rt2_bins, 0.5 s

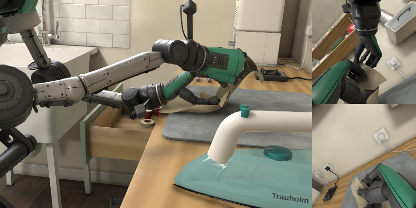R 681 151 311, 23 93 -29, 97 -25 -2, 0, tips 18 38 125, 22 53 126, 3 52 125, -12 47 122, -27 49 109. L 646 139 235, 96 6 -29, -29 -2 -96, 35, tips 15 -22 124, 21 -72 125, 4 -72 126, -12 -72 121, -27 -75 109. Camera 607 -720 471, -13 94 -31, 99 15 3

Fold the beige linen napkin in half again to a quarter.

0 128 128 128 128 128 128 255 128 128 128 128 128 128 128 128 128 128 128 128 128 128 128 109 132 131 127 150 123 160 128 128 128 128 128 128 128 128 128 128 128 128 128 128 128
